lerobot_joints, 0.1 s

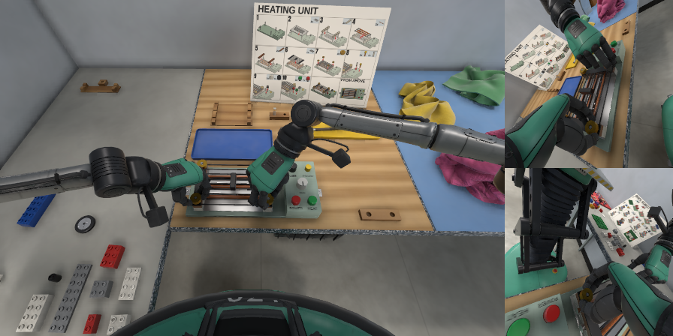R joints 69 37 -89 96 106 -69 -81, 355 -40 865, 0 0 -100, -66 75 0, 17, tips 16 31 123, 23 63 124, 6 64 125, -10 40 61, -21 40 55. L joints 65 70 -95 128 47 -37 23, 357 137 866, 0 1 -100, -66 75 1, 18, tips 15 -29 124, 24 -62 125, 6 -61 125, -9 -40 59, -21 -39 54. Torso joints 318. Base. Head 0 52. Camera 99 0 1363, 57 0 -82, 0 -100 0
{"right_j1.pos": 68.7, "right_j2.pos": 37.0, "right_j3.pos": -89.1, "right_j4.pos": 95.8, "right_j5.pos": 106.2, "right_j6.pos": -69.2, "right_j7.pos": -81.1, "right_grip.pos": 18, "right_thumb_x.pos": 15.8, "right_thumb_y.pos": 30.8, "right_thumb_z.pos": 123.5, "right_index_x.pos": 23.4, "right_index_y.pos": 62.9, "right_index_z.pos": 124.3, "right_middle_x.pos": 6.1, "right_middle_y.pos": 63.7, "right_middle_z.pos": 124.7, "right_ring_x.pos": -9.9, "right_ring_y.pos": 40.4, "right_ring_z.pos": 60.8, "right_little_x.pos": -21.2, "right_little_y.pos": 40.0, "right_little_z.pos": 55.1, "left_j1.pos": 64.7, "left_j2.pos": 70.0, "left_j3.pos": -94.9, "left_j4.pos": 128.0, "left_j5.pos": 47.3, "left_j6.pos": -37.1, "left_j7.pos": 22.7, "left_grip.pos": 18, "left_thumb_x.pos": 14.8, "left_thumb_y.pos": -29.3, "left_thumb_z.pos": 124.1, "left_index_x.pos": 23.8, "left_index_y.pos": -62.4, "left_index_z.pos": 125.2, "left_middle_x.pos": 5.6, "left_middle_y.pos": -61.4, "left_middle_z.pos": 125.0, "left_ring_x.pos": -9.4, "left_ring_y.pos": -40.0, "left_ring_z.pos": 59.3, "left_little_x.pos": -20.9, "left_little_y.pos": -39.5, "left_little_z.pos": 53.7, "t1.pos": 318.1, "forward.pos": 0.0, "left.pos": 0.0, "turn_left.pos": 0.0, "pan.pos": -0.1, "tilt.pos": 52.1}

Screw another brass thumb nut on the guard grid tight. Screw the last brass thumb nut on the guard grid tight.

{"right_j1.pos": 67.6, "right_j2.pos": 42.6, "right_j3.pos": -89.2, "right_j4.pos": 102.5, "right_j5.pos": 101.7, "right_j6.pos": -58.6, "right_j7.pos": -65.1, "right_grip.pos": 3, "right_thumb_x.pos": 17.6, "right_thumb_y.pos": 57.7, "right_thumb_z.pos": 112.5, "right_index_x.pos": 21.6, "right_index_y.pos": 51.9, "right_index_z.pos": 120.6, "right_middle_x.pos": 5.5, "right_middle_y.pos": 49.3, "right_middle_z.pos": 118.6, "right_ring_x.pos": -9.9, "right_ring_y.pos": 41.0, "right_ring_z.pos": 58.2, "right_little_x.pos": -21.1, "right_little_y.pos": 40.2, "right_little_z.pos": 53.6, "left_j1.pos": 77.2, "left_j2.pos": 68.3, "left_j3.pos": -105.9, "left_j4.pos": 122.9, "left_j5.pos": 73.6, "left_j6.pos": -31.8, "left_j7.pos": -10.1, "left_grip.pos": 3, "left_thumb_x.pos": 16.8, "left_thumb_y.pos": -44.2, "left_thumb_z.pos": 119.6, "left_index_x.pos": 22.7, "left_index_y.pos": -54.9, "left_index_z.pos": 122.7, "left_middle_x.pos": 6.1, "left_middle_y.pos": -55.4, "left_middle_z.pos": 122.5, "left_ring_x.pos": -9.5, "left_ring_y.pos": -40.6, "left_ring_z.pos": 57.6, "left_little_x.pos": -20.5, "left_little_y.pos": -39.6, "left_little_z.pos": 53.0, "t1.pos": 317.9, "forward.pos": -0.1, "left.pos": 0.1, "turn_left.pos": 0.0, "pan.pos": -0.1, "tilt.pos": 52.0}
